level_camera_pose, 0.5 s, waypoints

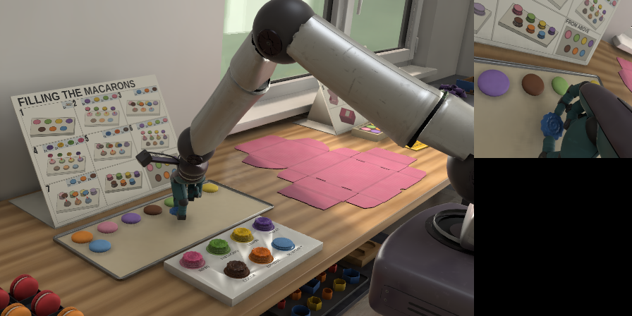R -92 574 1170, 0 100 0, -21 0 98, 19, tips 17 23 107, 17 70 107, 7 43 67, -10 40 59, -21 40 54. Camera 599, 2 34 94, 100 -7 0
R477644542500600500479500598019t500500500i500500500m500500500r500500500l500500500

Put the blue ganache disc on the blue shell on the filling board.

R504638531500600500479500598004t501508498i501493497m500501497r499502497l500501498
